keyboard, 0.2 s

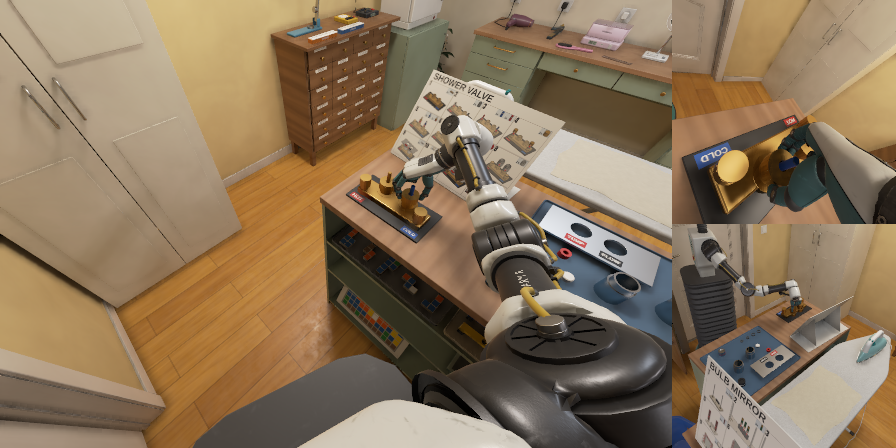R 223 575 583, 0 100 0, -97 0 25, 46, tips 15 15 124, 24 77 126, 6 76 125, -10 40 66, -21 40 59. Base. Head -25 50. Camera 642, 0 77 63, 100 0 0

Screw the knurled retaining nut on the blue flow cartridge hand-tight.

> e5 x17 thumb 2 19 -7 index -1 -11 -3 middle 0 -9 -3 ring 0 0 -2 little 0 0 -2
